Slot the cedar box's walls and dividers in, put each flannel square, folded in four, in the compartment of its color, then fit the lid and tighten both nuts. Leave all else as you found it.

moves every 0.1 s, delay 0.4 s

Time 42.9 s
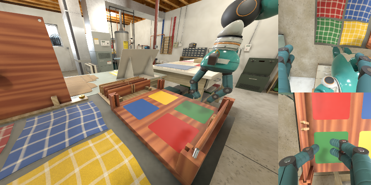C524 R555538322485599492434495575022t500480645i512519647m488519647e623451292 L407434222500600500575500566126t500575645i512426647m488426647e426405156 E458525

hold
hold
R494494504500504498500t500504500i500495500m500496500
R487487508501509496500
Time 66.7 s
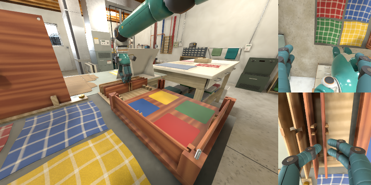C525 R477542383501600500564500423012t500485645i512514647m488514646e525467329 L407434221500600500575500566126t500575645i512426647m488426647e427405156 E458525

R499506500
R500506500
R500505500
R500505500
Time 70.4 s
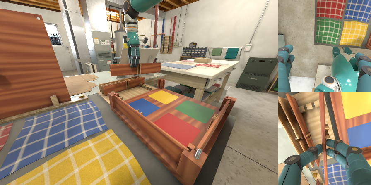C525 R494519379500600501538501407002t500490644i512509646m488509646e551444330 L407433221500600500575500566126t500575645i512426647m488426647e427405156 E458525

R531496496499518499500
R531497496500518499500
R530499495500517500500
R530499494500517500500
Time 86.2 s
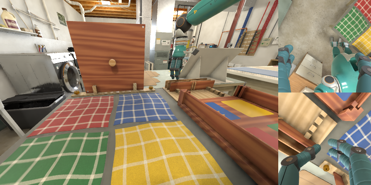C525 R555533374502600494444496418013t500484645i512514646m488515646e597447323 L411434215500600500570500572126t500575645i512426647m488426647e435405151 E454525

R522498511502481500500t500495502
R521499511502481500500i500506502m500504502
R521502513501481501500
R522505514501481501500
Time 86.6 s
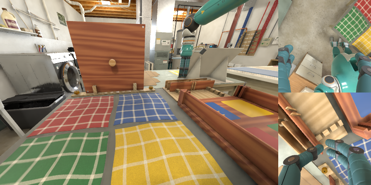C525 R564532379501600497469498405001t500491643i512508645m488510645e601448321 L411434215500600500570500572126t500575645i512426647m488426647e435405151 E454525

R520509514501483500500
R516512513501485500500
R512511511501488500500
R509509508500492500500
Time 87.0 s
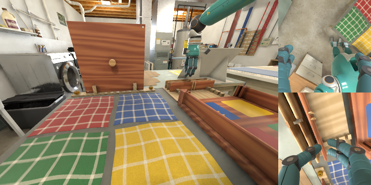C525 R574533385501600499498499400012t500485645i512514647m488514646e602449321 L411434215500600500570500572126t500575645i512426647m488426647e435406151 E454525

R504505504500496500500
hold
hold
R500500500
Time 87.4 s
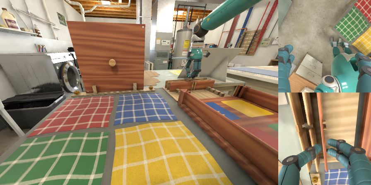C526 R580538389501600500516500401012t500485645i512514647m488514646e599450323 L411434215500600500570500572126t500575645i512426647m488426647e435405151 E454525

R500502500
R500505500
R500506501
R501506501
R501505500
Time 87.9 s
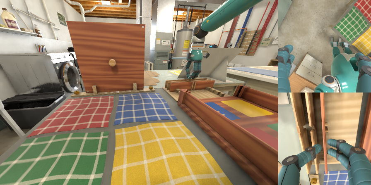C525 R580538390501600500517500401012t500485645i512514647m488514646e598450324 L411434215500600500570500572126t500575645i512426647m488426647e435406151 E454525

R501505500
R500506500
R500506500
R500505500
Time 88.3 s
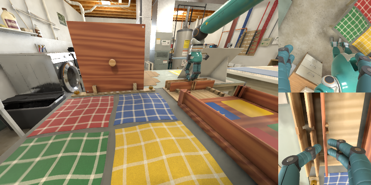C525 R580541390501600500517500401012t500485645i512514647m488514646e597451324 L411434215500600500570500572126t500575645i512426647m488426647e435405151 E454525

R500505500
R499506500
R499506500
R500506500
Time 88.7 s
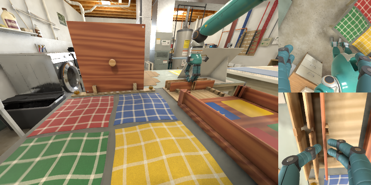C525 R580543390501600500517500401012t500485645i512514647m488514646e597451325 L411434215500600500570500572126t500575645i512426647m488426647e435405151 E454525

R500505500
R499505500
R500504500
R500502500
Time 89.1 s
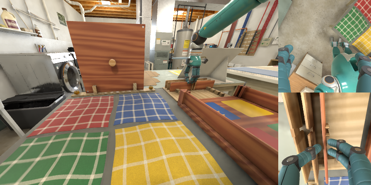C525 R580546390501600500517500401012t500485645i512514647m488514646e596452326 L411434215500600500570500572126t500575645i512426647m488426647e435405151 E454525

hold
hold
R500500500i500499500m500499500
R500501500t500504500i500495500m500495500
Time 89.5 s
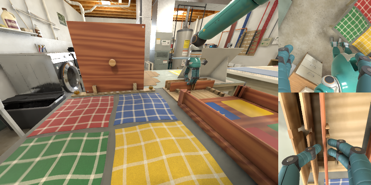C525 R580548390501600500516500401012t500485645i512514647m488514646e595453326 L411434215500600500570500572126t500575645i512426647m488426647e435405151 E454525

hold
R500502500t500504500i500495500m500495500
Rt500499500i500494500m500499500
Rt500504498i500496498m500496498
R501501500t500514494i500491495m500490495
Rt500522489i500485492m500484493
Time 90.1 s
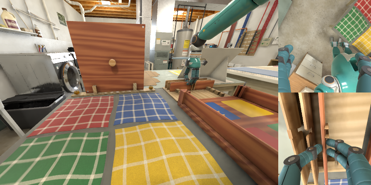C525 R580548390501600500517500401006t500487645i512510647m488510647e595453326 L411434215500600500570500572126t500575645i512426647m488426647e435405151 E454525

Rt500523488i500483492m500483492
Ri500483492
hold
Ri500482491
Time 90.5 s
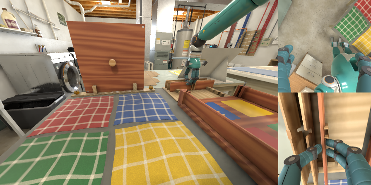C525 R580549390501600500517500401003t500489645i512509646m488509646e595453326 L411434215500600500570500572126t500575645i512426647m488426647e435405151 E454525

hold
R500498500
R499491500
R499482500
R500473499
R500466497
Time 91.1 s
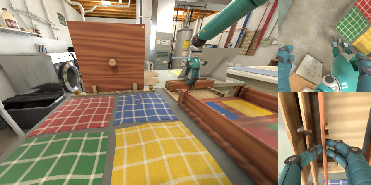C525 R580548390501600500517500401002t500489645i512509646m488509646e595453326 L411434215500600500570500572126t500575645i512426647m488426647e435405151 E454525

R501463496
R503464495
R504467489
R503472481
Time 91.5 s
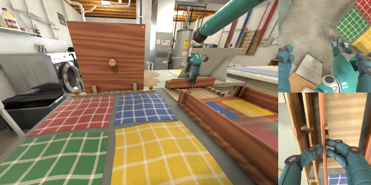C526 R580539389501600500517500401002t500489645i512509646m488509646e599450323 L411434215500600500570500572126t500575645i512426647m488426647e435405151 E454525

R504482473
R505492467
R505497465
R505497465
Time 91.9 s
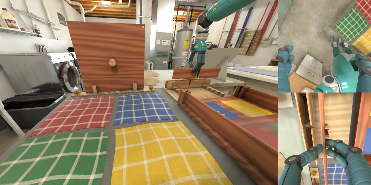C526 R581524386501600501517501401002t500489645i512509646m488509646e607448316 L411434216500600500570500572126t500575645i512426647m488426647e435405151 E454525

R505497465e521505474
R505499466e519506474
R505504470e514504477
R504508474e510502481
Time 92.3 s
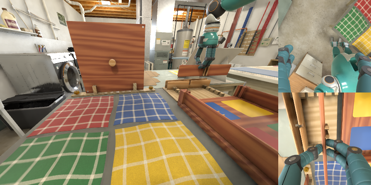C525 R579521369501600501516501401002t500489645i512509646m488509646e614448302 L407434214500600500570500571126t500575645i512426647m488426647e430406150 E454525

R503509481e507501487
R502508487e505501492
R501505494
R501502498
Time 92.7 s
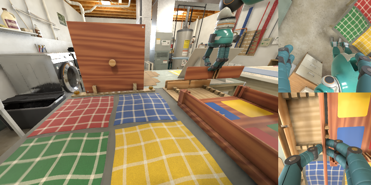C525 R582521355501600501516501401002t500489645i512509646m488509646e621450291 L407434214501600500570500571126t500575645i512426647m488426647e430406150 E454525

hold
hold
hold
R500502500
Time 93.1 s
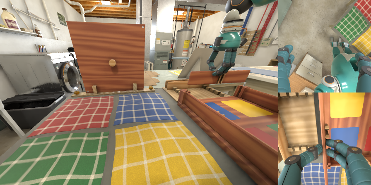C525 R583523352501600501517500402002t500489645i512509646m488509646e624449291 L409432214500600500569500572126t500575645i512426647m488426647e433404150 E454525

R500504500499500499500
R501505500
R501505500
R501506499
R501506499499500499500
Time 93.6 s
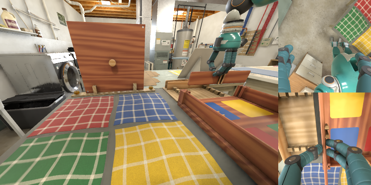C525 R582525350501600500516500401002t500489645i512509646m488509646e622450289 L407434214500600500570500571126t500575645i512426647m488426647e430406150 E454525

R501505499
R500505500
R500504500
R500503500
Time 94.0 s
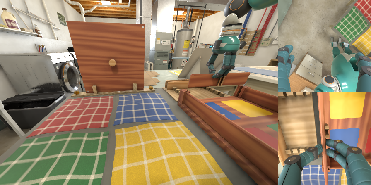C526 R587527352502600499516499401002t500489645i512509646m488509646e626450292 L411434215500600500570500572126t500575645i512426647m488426647e435405151 E454525

hold
hold
hold
hold
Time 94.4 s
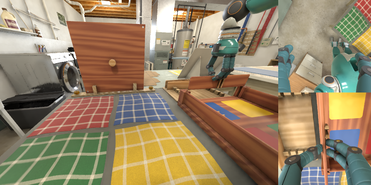C526 R587529352502600498516498401002t500489645i512509646m488509646e625450293 L411434215500600500570500572126t500575645i512426647m488426647e435405151 E454525

R499500500
R498500500
R498500500499499499500
hold
R499501501500500500500
R500502501
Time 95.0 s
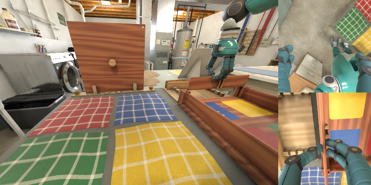C525 R583530350502600498516498401002t500489645i512509646m488509646e621450291 L407434214500600500570500571126t500575645i512426647m488426647e430406150 E454525

R500502500
R500503500
R500503500
R500503500
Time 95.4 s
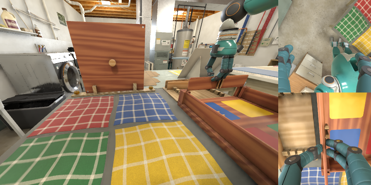C526 R586530352503600498517497401002t500489645i512509646m488509646e625449294 L411434215500600500570500572126t500575645i512426647m488426647e435406151 E454525

R500503500
R500503499
R500504500
R500505500
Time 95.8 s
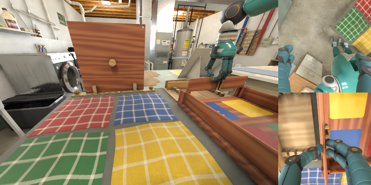C525 R586532352503600498517497401002t500489645i512509646m488509646e624449294 L411434215500600500570500572126t500575645i512426647m488426647e435406151 E454525

R500505500
R500505500
R500505500
R500505500
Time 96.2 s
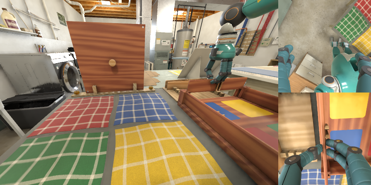C525 R586533352503600498517497402002t500489645i512509646m488509646e624449295 L411434215500600500570500572126t500575645i512426647m488426647e435406151 E454525

R500505500
R500505500e500503501
R500505500e500504501
R500505500
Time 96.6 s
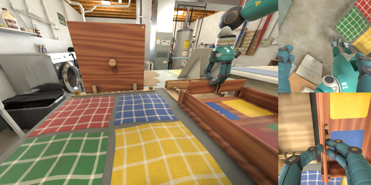C525 R586536352503600498517497401002t500489645i512509646m488509646e624449296 L411434215500600500570500572126t500575645i512426647m488426647e435406151 E454525

R500505500
R499505500
R500505500
R501505500
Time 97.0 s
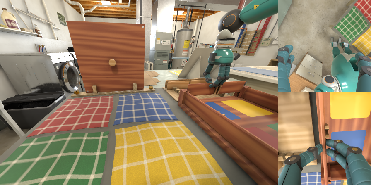C525 R582538350503600498517497401002t500489645i512509646m488509646e619450294 L407434214500600500570500571126t500575645i512426647m488426647e430406150 E454525

R501505500
R500505500
R500505500
R500505500
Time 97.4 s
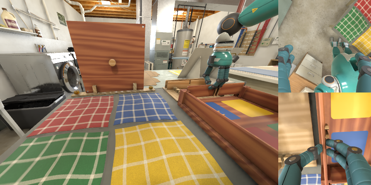C525 R586540352503600498517497401002t500489645i512509646m488509646e623450297 L411433215500600500570500572126t500575645i512426647m488426647e435405151 E454525

R499505499
R499505499
R500504500
R500502501
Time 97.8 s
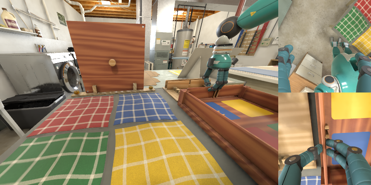C525 R582543350503600498517497401002t500489645i512509646m488509646e618450296 L407434214500600500570500571126t500575645i512426647m488426647e430406150 E454525

R499502500
R499502500
R500502500
R500502500
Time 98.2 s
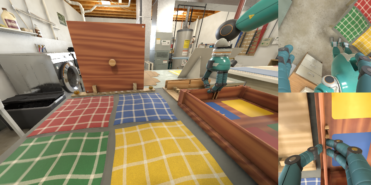C525 R586544352503600498517497401002t500489645i512509646m488509646e622449299 L411433215500600500570500572126t500575645i512426647m488426647e435405151 E454525

R500500500
hold
hold
hold
hold
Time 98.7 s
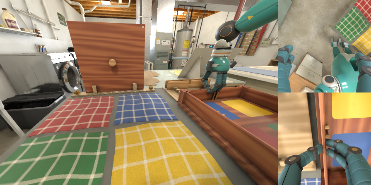C525 R586545352503600498517498401002t500490644i512509646m488509646e621449300 L411434215500600500570500572126t500575645i512426647m488426647e435405151 E454525

hold
Rt500516492i500486494m500487495
Rt500506497i500495498m500496498
Rt500499500i500501500m500501500
Rt500498500i500502500m500502500
Rt500497500i500503500m500503500
Rt500496500i500504500m500504500
Rt500493500i500508500m500507500
Rt500495500
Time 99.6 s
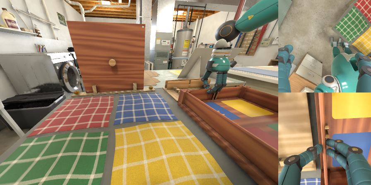C525 R586545352503600498517497401006t500487645i512511647m488511646e621449300 L411434215500600500570500572126t500575645i512426647m488426647e435405151 E454525

Rm500505500
Rt500499501
hold
hold
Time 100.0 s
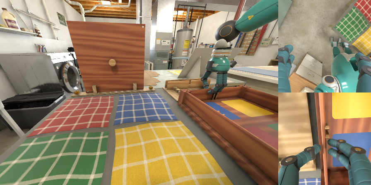C525 R586545352503600498517497401019t500481645i512517647m488517646e621449300 L411433215500600500570500572126t500575645i512426647m488426647e435405151 E454525

R500499500
R500495500
R501490500
R501484500
R500482499
R499488499
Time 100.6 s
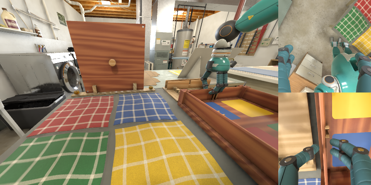C525 R586545352503600498517497401022t500480646i512519647m488519646e622449299 L411433215500600500570500572126t500575645i512426647m488426647e435405151 E454525

R500496500
hold
hold
R499496510t500504500i500496500m500496500
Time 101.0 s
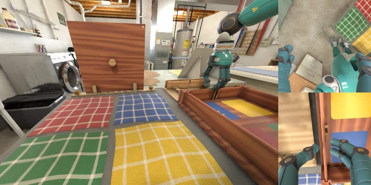C525 R582538350503600498517498401022t500480646i512519647m488519646e619449294 L407434214500600500570500571126t500575645i512426647m488426647e430406150 E454525

R498492521501500501500i500495500
R497489532t500501500i500499500m500499500
R496488541502500501500t500506498i500496499m500496499
R494491545t500501500i500498500m500498500
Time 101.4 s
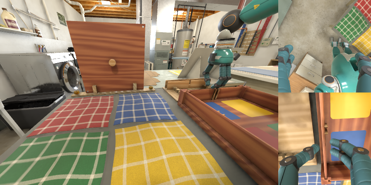C526 R586537352503600498517497401022t500480646i512519647m488519646e622449297 L411433215500600500570500572126t500575645i512426647m488426647e435405151 E454525

R494496545t500505498i500496499m500497499
R494499545t500499501i500500501m500500501
R494501545
R494508543
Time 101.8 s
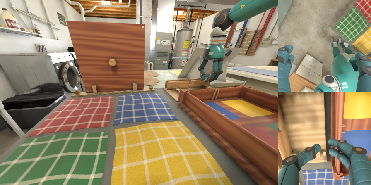C525 R581533366501600500517500401012t500486645i512515646m488515646e611448306 L407434214500600500570500571126t500575645i512426647m488426647e430406150 E454525

R494515539t500499500
R496517527501500500500e468509522
R499514516
R501507507
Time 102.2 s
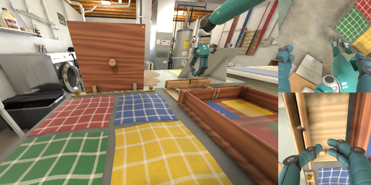C525 R582533388501600500517499401012t500485646i512514647m488515647e600450322 L411433215500600500570500572126t500575645i512426647m488426647e435405151 E454525

Ri500500499
R500500500
hold
hold
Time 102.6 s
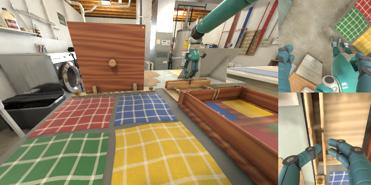C525 R577539397501600500517500401013t500485645i512514647m488515647e586453328 L408433214500600500570500571126t500575645i512426647m488426647e432405150 E454525

R500502500
R500505500
R500506500
R500506500
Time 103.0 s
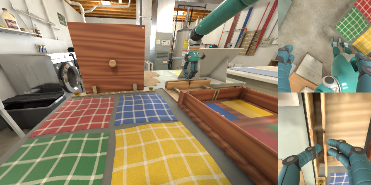C525 R577540397501600500517500401013t500485645i512514646m488515647e587453328 L408434215500600500570500571126t500575645i512426647m488426647e431405150 E454525

R500506500
R500506500
R500505500
R500505500
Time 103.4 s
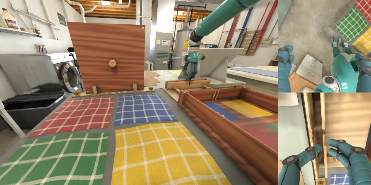C525 R577542397501600500517500401013t500485645i512514646m488515647e586454328 L408434215500600500570500571126t500575645i512426647m488426647e431405150 E454525

R500505500
R500506500
R500506500
R500505500
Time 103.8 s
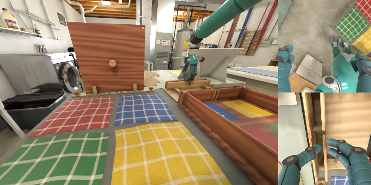C525 R577544397501600500517500401013t500485645i512514646m488515647e585455329 L408434215500600500570500571126t500575645i512426647m488426647e431405150 E454525

R500505500
R500505500
R500504500
R500502500
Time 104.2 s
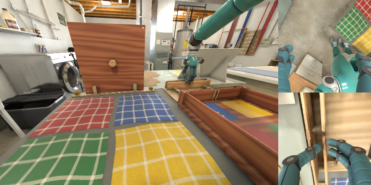C525 R577547397501600500517500401013t500485645i512514646m488515647e585457329 L408434215500600500570500571126t500575645i512426647m488426647e431405150 E454525

R500501500
hold
hold
R500501500t500503500i500497500m500496500
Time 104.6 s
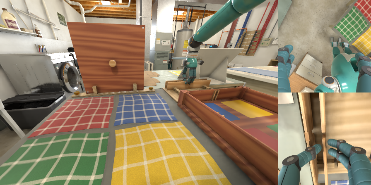C525 R577549397501600500517500401013t500485645i512514646m488515647e584457330 L408434215500600500570500571126t500575645i512426647m488426647e431405150 E454525

Rt500505500i500496500m500494500
R500502500t500505500i500496500
Rt500505500i500496500m500494499
Rt500501500i500499500m500498499
Rt500509495i500494497m500492496
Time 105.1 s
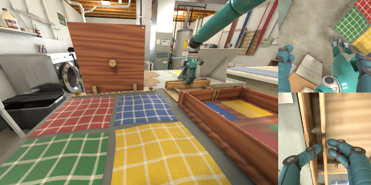C525 R577549397501600500517500401008t500487645i512512646m488512647e584458330 L408434215500600500570500571126t500575645i512426647m488426647e431405150 E454525

Rt500518490i500487494m500485493
Rt500524486i500483491m500480490
Ri500483492m500481491
Rt500522488
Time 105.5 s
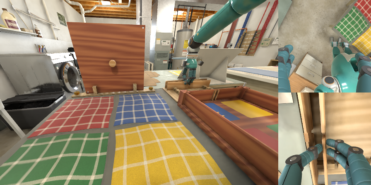C525 R577549397501600500517500401004t500489646i512510646m488510647e584458330 L408434215500600500570500571126t500575645i512426647m488426647e431405150 E454525

hold
hold
hold
Re504503499
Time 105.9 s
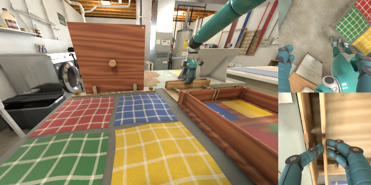C525 R577549397501600500517500401002t500490645i512510646m488509646e584458330 L408434215500600500570500571126t500575645i512426647m488426647e431405150 E454525

hold
Re507506498
hold
Re507508498
hold
Re506507498
